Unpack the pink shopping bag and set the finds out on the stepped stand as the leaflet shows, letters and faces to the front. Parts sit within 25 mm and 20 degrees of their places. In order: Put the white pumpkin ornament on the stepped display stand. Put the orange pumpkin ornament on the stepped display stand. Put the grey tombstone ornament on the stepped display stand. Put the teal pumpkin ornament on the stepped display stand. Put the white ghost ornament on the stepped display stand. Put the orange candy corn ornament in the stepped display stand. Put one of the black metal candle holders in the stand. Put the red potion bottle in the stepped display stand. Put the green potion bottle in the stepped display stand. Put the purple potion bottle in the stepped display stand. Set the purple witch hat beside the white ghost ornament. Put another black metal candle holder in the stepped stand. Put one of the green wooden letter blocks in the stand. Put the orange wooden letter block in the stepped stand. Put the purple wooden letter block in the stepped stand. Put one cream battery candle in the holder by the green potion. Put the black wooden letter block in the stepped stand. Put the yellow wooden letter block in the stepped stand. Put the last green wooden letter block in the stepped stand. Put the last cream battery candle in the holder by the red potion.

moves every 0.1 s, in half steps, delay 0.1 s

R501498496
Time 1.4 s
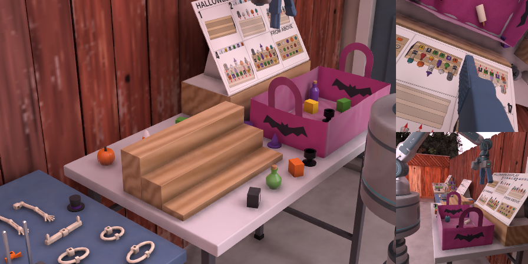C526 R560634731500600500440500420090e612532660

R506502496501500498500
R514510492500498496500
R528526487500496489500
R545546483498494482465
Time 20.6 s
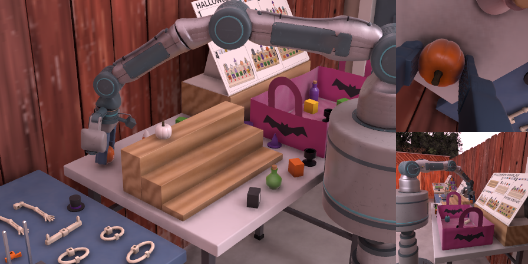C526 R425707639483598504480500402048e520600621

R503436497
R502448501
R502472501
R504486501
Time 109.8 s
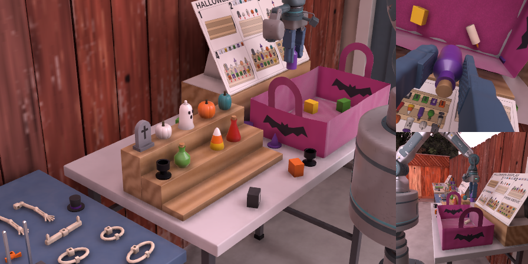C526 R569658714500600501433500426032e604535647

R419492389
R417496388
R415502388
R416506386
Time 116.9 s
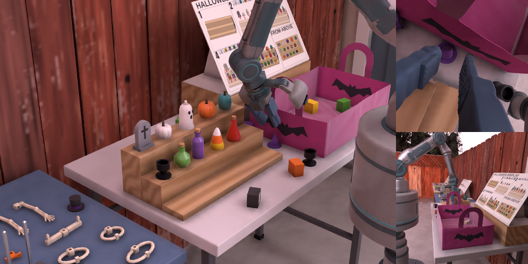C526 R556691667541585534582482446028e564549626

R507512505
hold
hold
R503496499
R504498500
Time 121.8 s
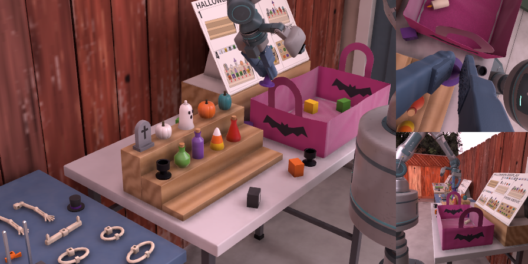C526 R549649662539588527576486436011e585527613

R381500452489554511500
R381506452488554504500
R389506455489552500500
R398506458491548496500
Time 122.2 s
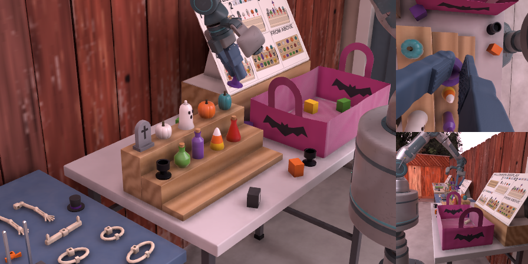C526 R525648652539592508549486414011e572537616

R408506462492544493500
R418506464493540491500
R429504468495534490500
R440502472497528490500
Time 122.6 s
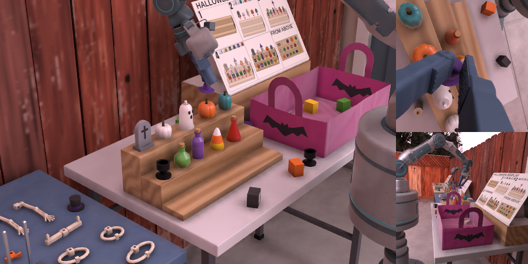C526 R505649644544589489518479404011e558553619

R453504477497524490500
R464506482497518492500
R476506489498514493500
R486504492500508496500
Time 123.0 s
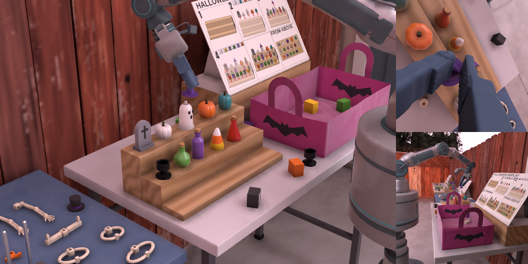C526 R493650640547586480500477403011e549567621

R493504495499504497500
R499502497500502500500
hold
hold
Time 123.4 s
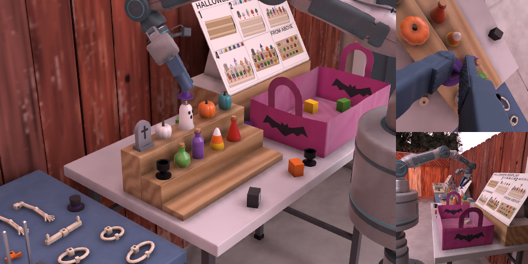C526 R491651638548584477496476403011e546572622

R504502500498500499500
R504504500
R504506500
R504506500
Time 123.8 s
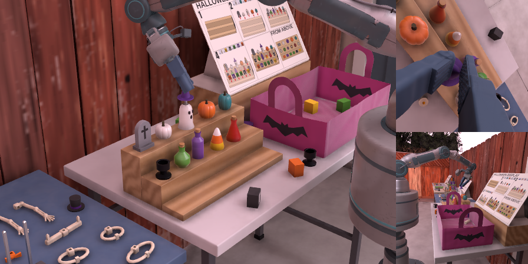C526 R491652638549584477495476403011e546573622

R504508500
R503508499
R502506501
R502504501
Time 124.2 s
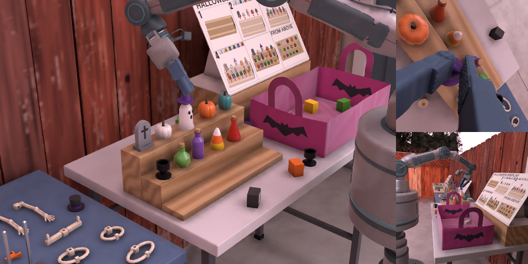C526 R491654638549584477495476403011e546574622

hold
hold
R504498500
hold
hold
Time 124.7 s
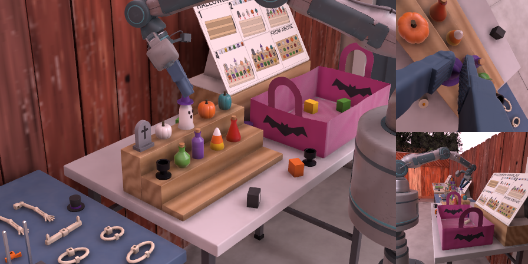C526 R491655638549584477495476403011e546574622

R504500500
R504504500
R504506500
R503504499500500500519
hold
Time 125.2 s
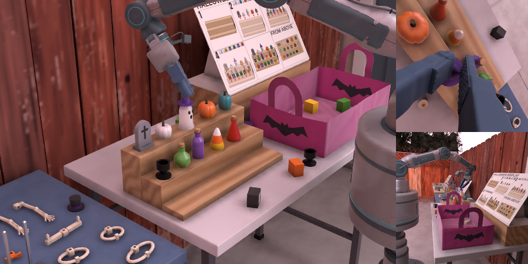C526 R491656638549584477495476403011e545575622

hold
hold
hold
R504498501
hold
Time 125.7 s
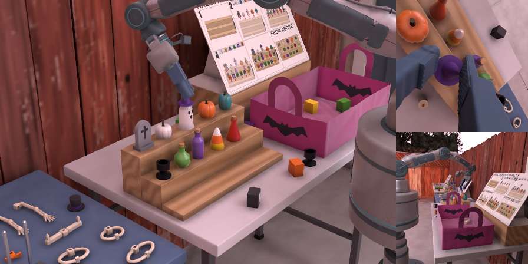C526 R491656638549584477495476403030e545575622

hold
hold
R505484498
R507468494
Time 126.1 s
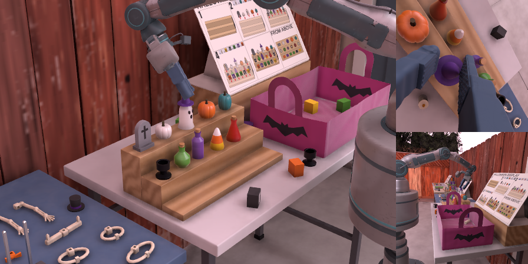C526 R491657638549584477495476403030e545575622

R506444496
R509428499502502501500
R523426501506510500500
R544440502512520502500
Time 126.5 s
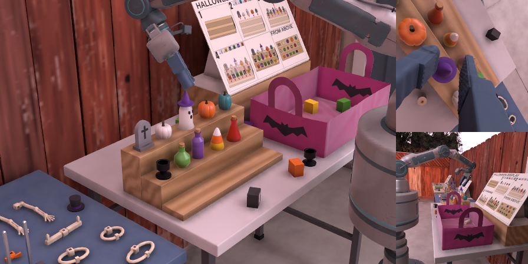C526 R491647637548584477495476403030e547570621

R569472503519532505500
R590504505525542508516
R608530503527550508500
R616540506529554509500
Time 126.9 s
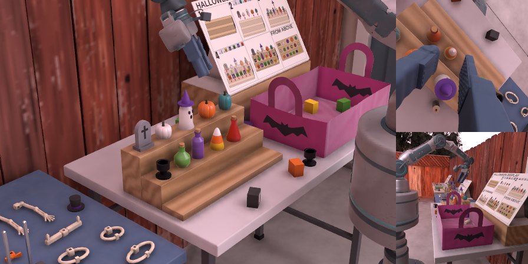C526 R504641638541589478475488404032e560549619

R620542506528556511500
R620540506525558512500
R618538505525560512500
R617538507524560511500
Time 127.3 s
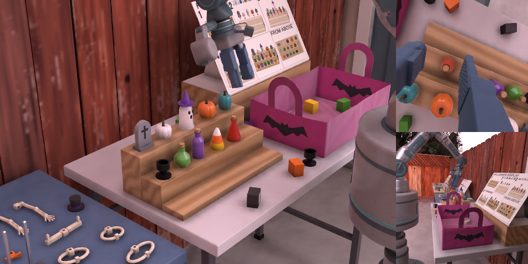C526 R528650639526595483438503421046e580532616

R617538509523560513500
R616542511521560512500
R615546513519558512500
R609550512518554514500
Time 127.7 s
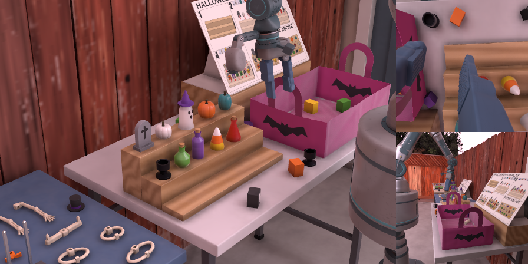C526 R552659641511599490410506456046e596522614

R591560509515546510500
R571574504512536507500
R543590504507522505500
R523598502504510501500
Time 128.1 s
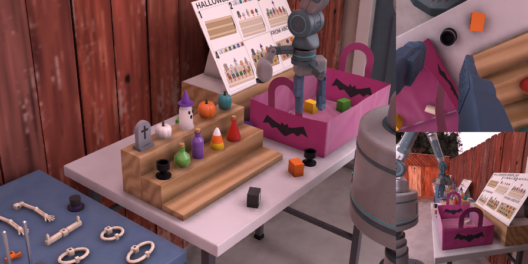C526 R571672643501600498401501490046e601521618

R508590501
R501576498502500501500
R501554498
R503536499
